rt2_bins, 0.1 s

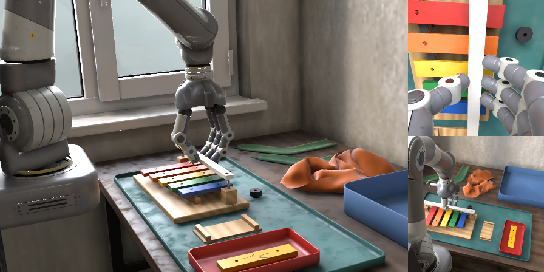R 419 18 855, 0 0 -100, 100 3 0, 15, tips 0 -21 176, 30 17 178, 0 17 178, -30 17 178. Camera 22 -1067 1197, 34 91 -25, 93 -36 -5

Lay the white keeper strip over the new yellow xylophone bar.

0 128 127 127 128 128 128 254 128 128 128 128 128 128 128 128 128 128 128 128
